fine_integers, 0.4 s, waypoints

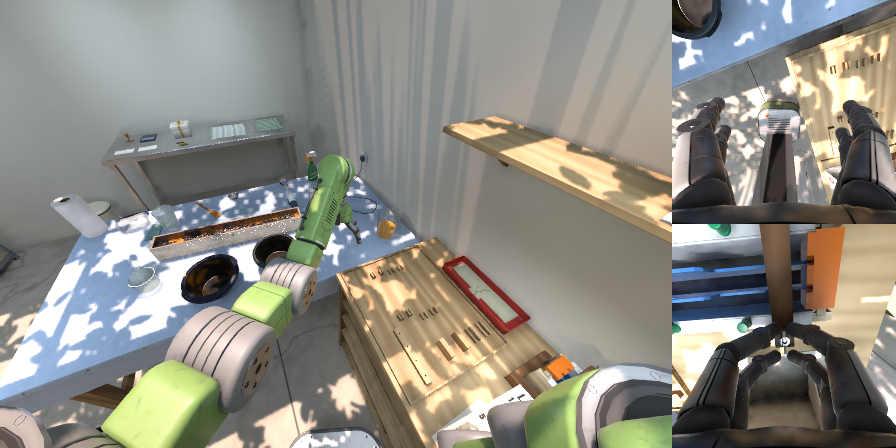R 11 -666 152, 0 0 -100, -95 -30 0, 4, tips 19 -10 146, 18 11 146, -18 11 146, -18 -11 146. L 635 -38 298, 0 0 -100, 0 -100 0, 126, tips 18 74 147, 18 -74 147, -18 -74 147, -18 74 147. Base. Camera 116 -8 850, 73 -4 -68, -6 -100 0
1140,-66646,15165,25329,-18560,-46,447,1885,-969,14647,1842,1078,14624,-1842,1115,14627,-1842,-1149,14641,63486,-3767,29755,-31399,-3,30,12610,1842,7399,14658,1842,-7408,14653,-1842,-7408,14653,-1842,7407,14654,0,0,0

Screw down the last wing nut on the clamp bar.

1126,-66632,15166,22926,-21426,68,357,1871,-1019,14716,1842,983,14692,-1842,1024,14696,-1842,-862,14614,63506,-3759,29749,-31408,-2,14,12610,1842,7402,14657,1842,-7409,14653,-1842,-7409,14653,-1842,7410,14653,-4,-1,1
